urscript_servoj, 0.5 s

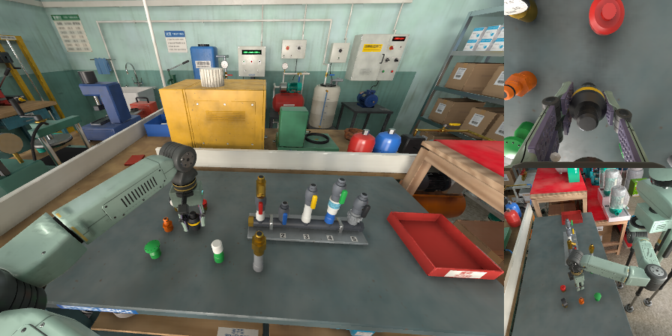R joints -79 98 81 107 79 96 141, 657 199 39, 0 0 -100, 17 -99 0, 39. Torso joints 615. Base. Camera 245 2 515, 84 1 -54, 2 -100 0
servoj([-1.3762, 1.7130, 1.4130, 1.8606, 1.3835, 1.6813, 2.4650])
rq_move(172)
set_torso([0.615])
set_base([0.000, 0.000, 0.0000])

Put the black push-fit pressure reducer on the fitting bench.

servoj([-1.3770, 1.7082, 1.4191, 1.8645, 1.3906, 1.6760, 2.4636])
rq_move(192)
